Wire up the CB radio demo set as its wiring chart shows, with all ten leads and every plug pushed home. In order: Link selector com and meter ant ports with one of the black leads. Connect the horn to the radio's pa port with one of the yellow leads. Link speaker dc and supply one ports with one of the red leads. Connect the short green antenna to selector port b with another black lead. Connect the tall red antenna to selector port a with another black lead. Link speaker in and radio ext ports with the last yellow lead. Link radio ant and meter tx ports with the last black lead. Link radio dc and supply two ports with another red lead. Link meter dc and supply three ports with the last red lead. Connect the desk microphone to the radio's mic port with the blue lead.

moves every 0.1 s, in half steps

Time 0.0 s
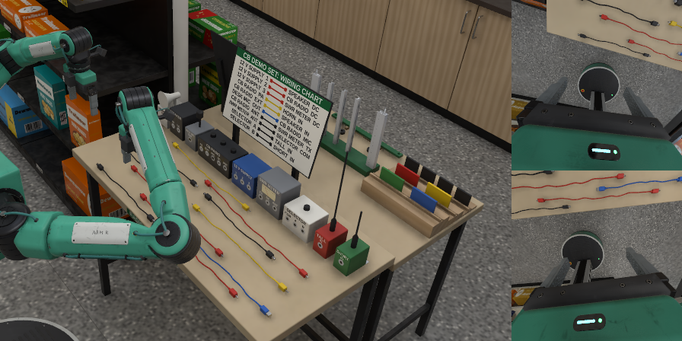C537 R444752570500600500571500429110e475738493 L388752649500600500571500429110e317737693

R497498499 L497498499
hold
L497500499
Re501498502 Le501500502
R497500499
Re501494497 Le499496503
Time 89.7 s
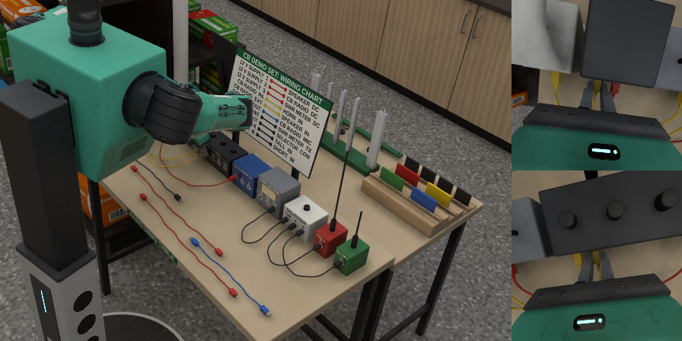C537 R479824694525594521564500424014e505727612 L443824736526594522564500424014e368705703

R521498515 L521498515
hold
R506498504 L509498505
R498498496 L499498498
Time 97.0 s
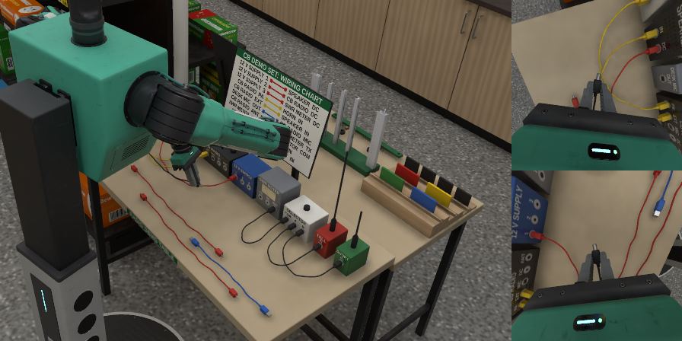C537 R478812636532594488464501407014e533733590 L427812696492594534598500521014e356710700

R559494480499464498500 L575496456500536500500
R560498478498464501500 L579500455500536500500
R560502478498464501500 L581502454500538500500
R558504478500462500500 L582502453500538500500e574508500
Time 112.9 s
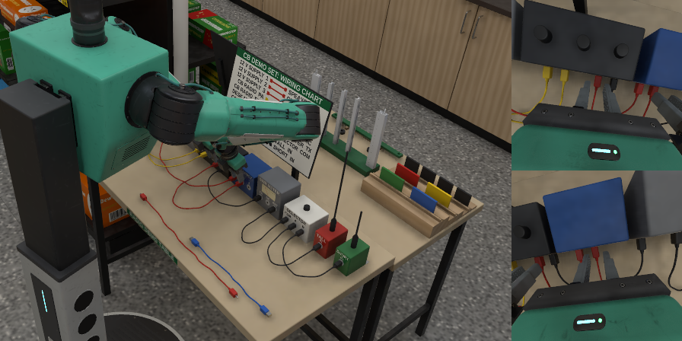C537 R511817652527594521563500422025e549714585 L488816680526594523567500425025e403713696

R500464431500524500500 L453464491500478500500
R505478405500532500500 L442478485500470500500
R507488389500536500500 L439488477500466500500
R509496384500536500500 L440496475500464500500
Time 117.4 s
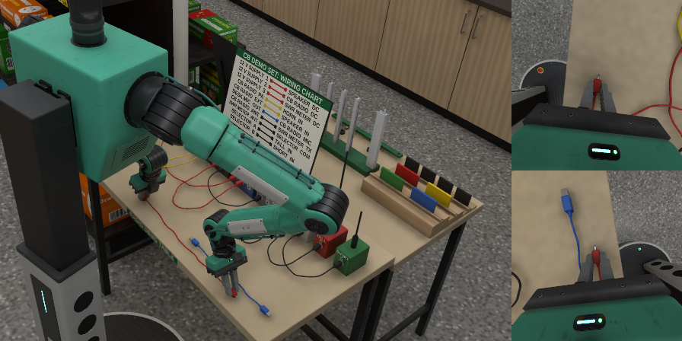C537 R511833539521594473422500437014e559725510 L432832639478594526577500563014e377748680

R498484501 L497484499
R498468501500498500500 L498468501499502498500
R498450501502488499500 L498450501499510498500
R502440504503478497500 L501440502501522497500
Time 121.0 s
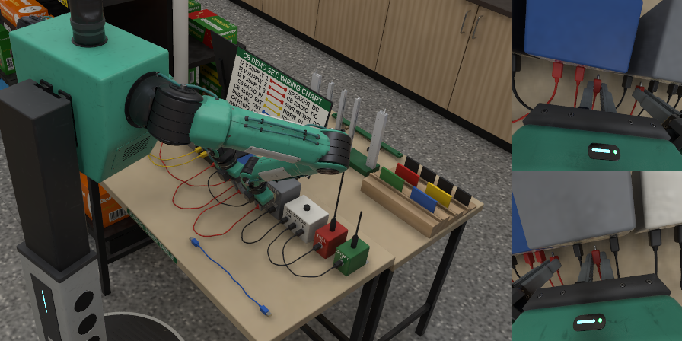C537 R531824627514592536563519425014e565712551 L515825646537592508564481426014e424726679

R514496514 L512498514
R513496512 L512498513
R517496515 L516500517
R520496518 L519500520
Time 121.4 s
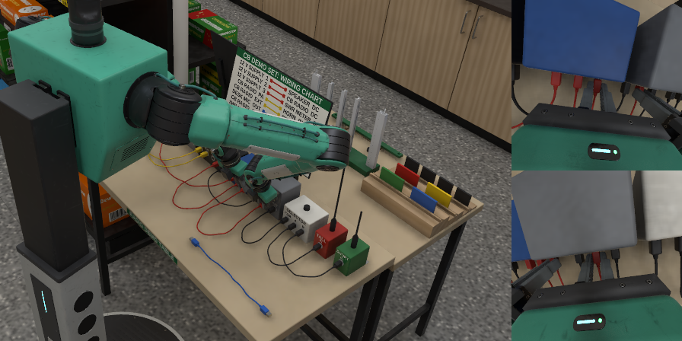C537 R533824629513593535563519425014e565711553 L517824648537593508564481426014e425726678

R520498518 L516502519
hold
R506498504 L505502507
R497498497 L497502499
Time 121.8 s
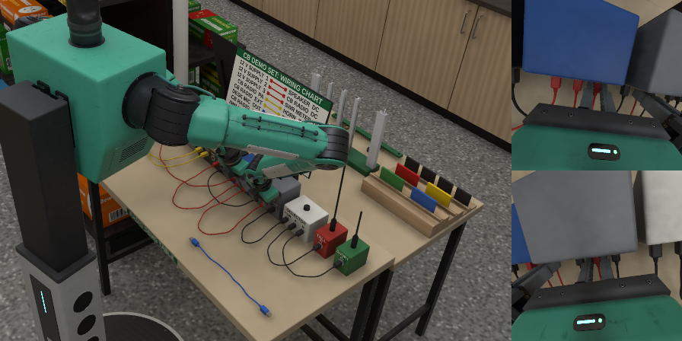C537 R534824629513593535564519425014e564711553 L518824648537593507564481426014e426726678

R496496495 L495502498
hold
R497496497
hold
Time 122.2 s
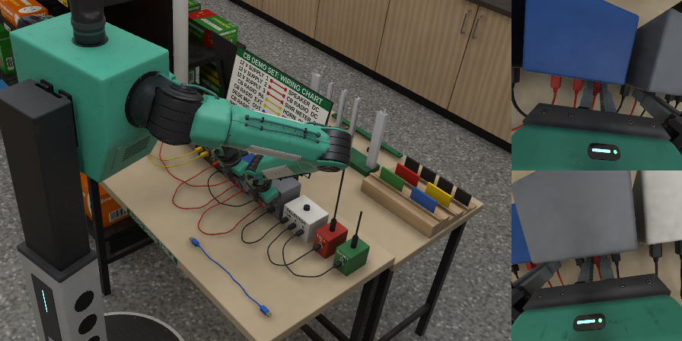C537 R534825629514592536564519425014e565712552 L518824648538592508564481426014e425726679

R497496497500500500514 L496500500500500500514
R497496497500500500511 L496500500500500500511
hold
hold
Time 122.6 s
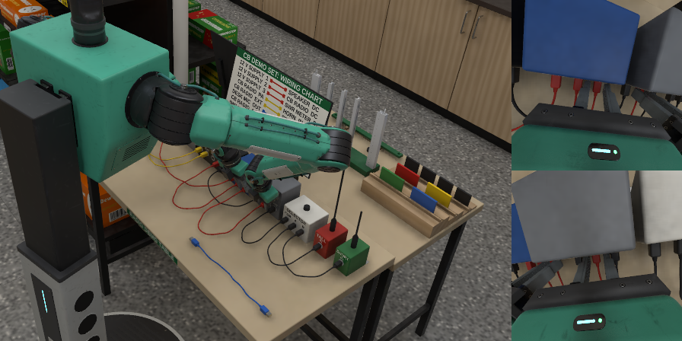C537 R534824629514592536564519425025e565711552 L518825648538592508564481426025e425726679

R496494500 L497494499
R494474496 L495474498
R492452490499502498500 L490452496500498500500
R492448475499510498500 L479446491502490499500
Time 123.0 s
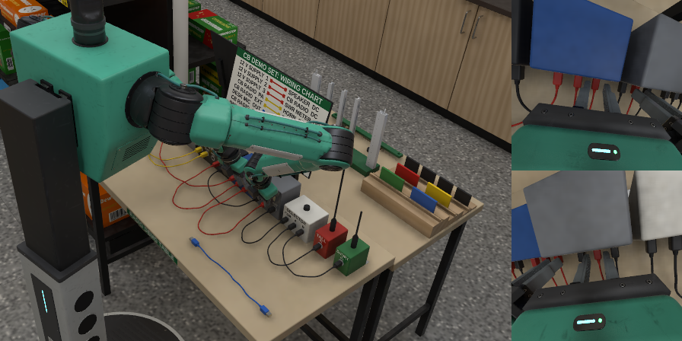C537 R533819628515592536563519425025e566709550 L517820648538592509564481426025e424723681

R493456457499518498500e511482469 L467456483503482501500
R496470432497526497500e510490457 L460470471501474502500
R500482411497532497500e507500443 L458482461502466504500
R505494401497536497500 L458494455504464505500
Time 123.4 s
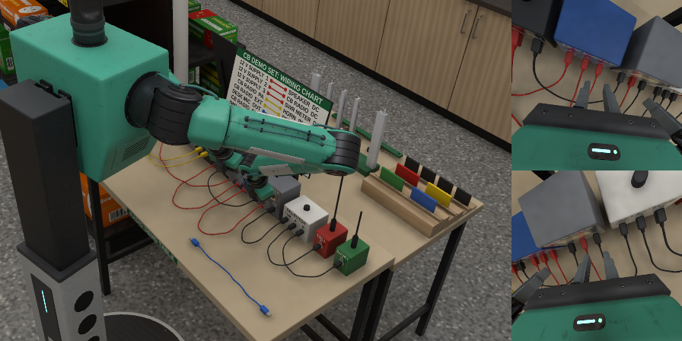C537 R533812614522593531549517414025e568706539 L509813642534593516577482439025e422723682

R507502400495536498500 L459500452504464505500
R506504403495536498500 L461502453503464503500
R505502405495536498504 L461502453502464504504
R505502405496536500500 L463502452502462504500
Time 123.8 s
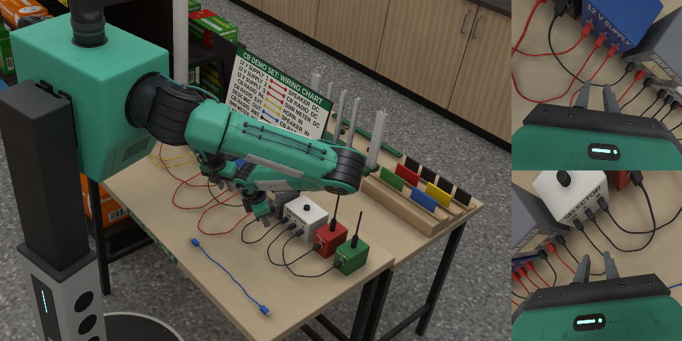C537 R535813593530593520524513404029e568708525 L501813632525593527592486462028e423730677

R505502405496536500500 L463502451502464504500
R504502403495536498500e496494448 L465502447502464506500
R503500406495536498500 L467502451500464506500
R502500409496536500500 L467502451500464504500
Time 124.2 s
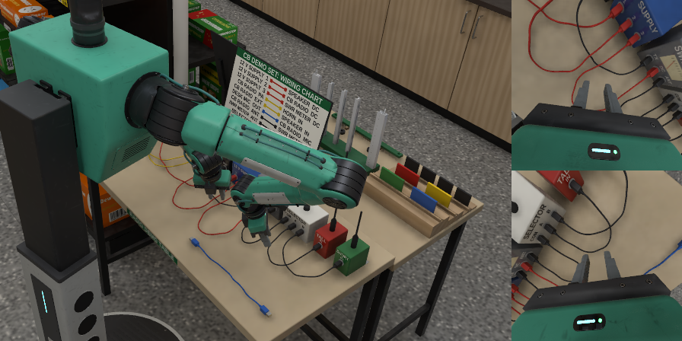C537 R536814572535593508497510401029e567707512 L494814621513594533599490489029e426737669

R502500410496534500500 L467502451500464504500
R502502409496534500500 L467502446500464504500e523516462
R500502409494536502500 L470504447500464504500e529506465
R499504414494536502500 L472504447500464504500e531500466
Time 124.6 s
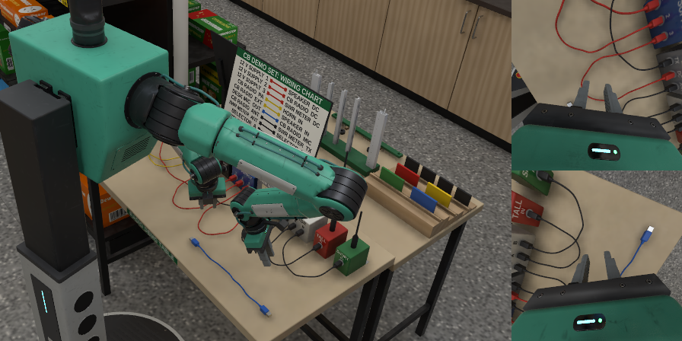C537 R537814552535594496471507405029e564704500 L488815610501594534598493516029e430742661

R496508417496536502500 L473508444500464504500e527508461
R494512422496536502500 L477510443500464504500
R493514425494536502500 L477514443498464505500
R492520432494536502500 L479520444497464503500
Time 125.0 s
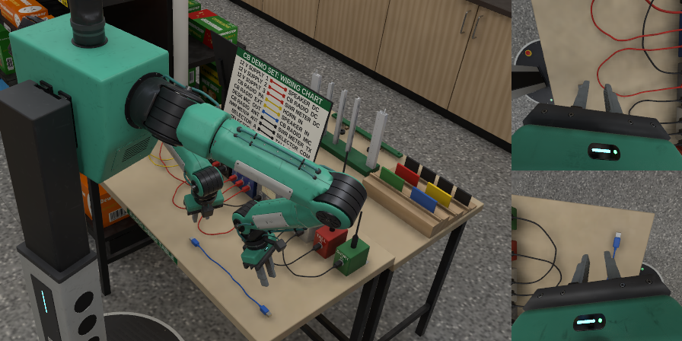C537 R536817535530594484446503416029e562702491 L483817597488594532590497543029e433746651

R489522442496536502500 L483524448497464503500
R489520457496532502500 L487522458497468503500
R492516469497528503500 L493518468499472503500
R496510484499516503500 L497510482498482501500
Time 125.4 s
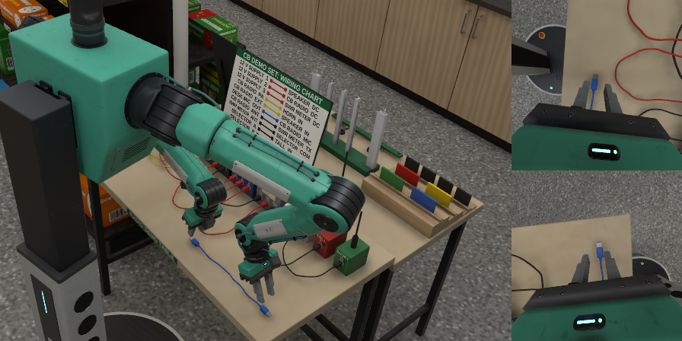C537 R534822525523594475427500432029e561702489 L480822588478594527577500563029e432752642

R498502494
hold
hold
hold
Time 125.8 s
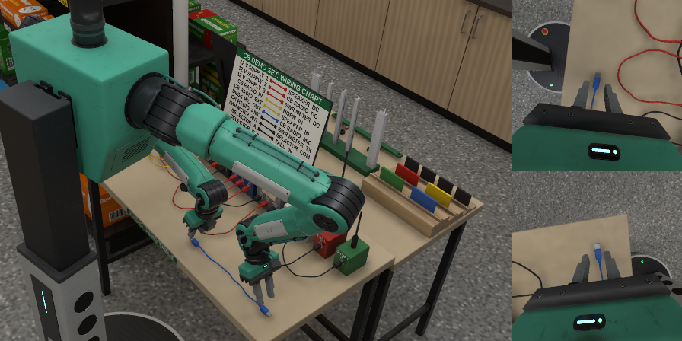C537 R534822525523594474426500433029e561702489 L480823587478594525576500566029e432753642

hold
R495522498499504498497e506514519 L496520502502502499497
R493544499499506498500e507530532 L497542503
R496546500500504500500e503532529 L496546502
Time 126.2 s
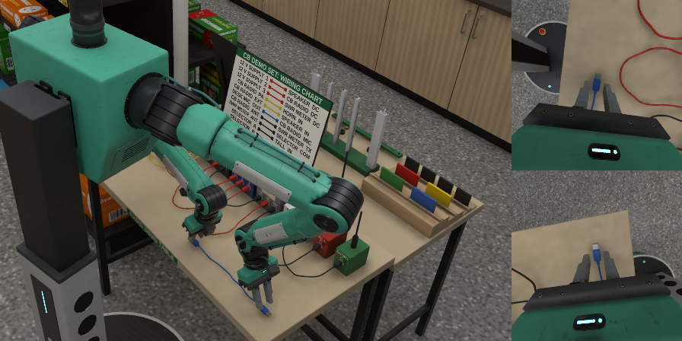C537 R534829524522594474424500435026e561706493 L480829588478594526576500565026e431754640

R497536499 L498536501
R497518499 L499520498
hold
hold
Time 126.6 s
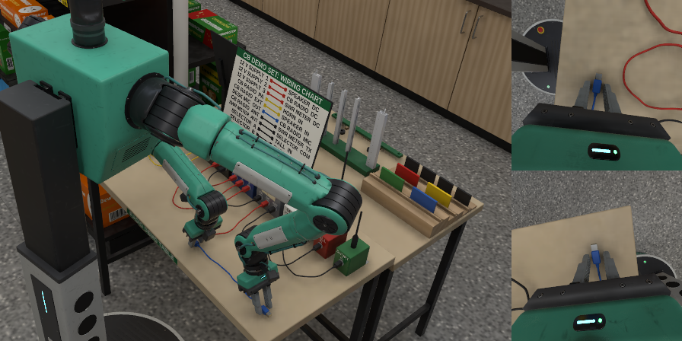C537 R534832524522594474423500436026e561709495 L480833588478594526576500565026e431755638

R497498499500500500474 L496498502500500500474
hold
hold
R498498501
R498496501 L499496498
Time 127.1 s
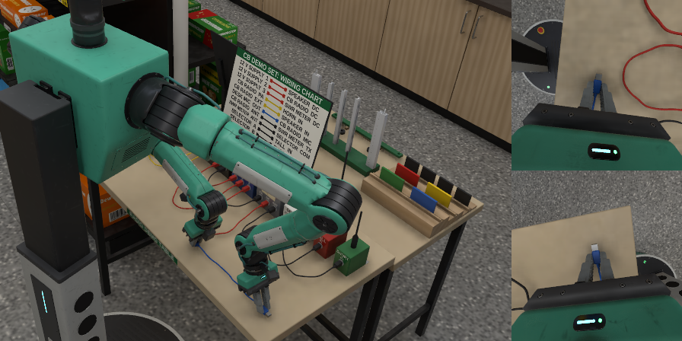C537 R534832524522594473423500436014e561709495 L480833588478594526576500565014e431755639

R498482501 L497482499
R497466499 L496466500
R495450504500492500500 L494452507500508500500
R491440515500484500500 L490442517500516500500e500482532
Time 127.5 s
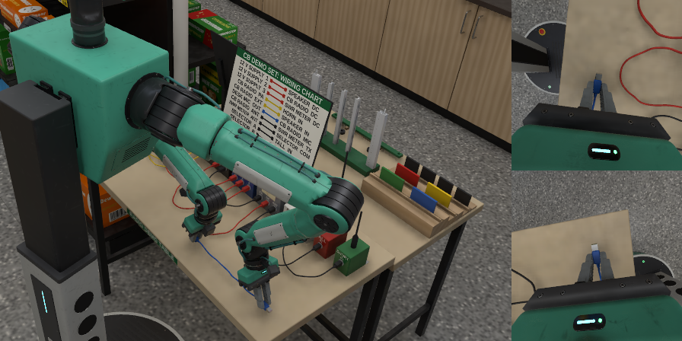C537 R534826525522594474425500434014e561705492 L480826588479594527578500563014e432753642

R484444539499480498500 L482444542500520500500e494474554
R478452563499476498500 L479452565500524500500e502450579
R473464578500474500500 L475466577500526500500e499444582
R472474585500474500500 L473474582501526502500
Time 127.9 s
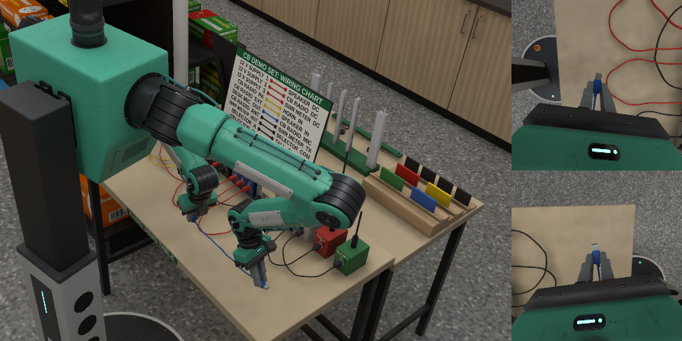C537 R530816537527594478438500422014e563705496 L476816600485594530588499548014e431744657

R470480586500474500500 L472478580501524502500
R468482586500474500500 L474480580500524500500
R465486590500474500500e510532587 L474486580500526500500
R462488593500474500500e507532597 L474490580501526502500
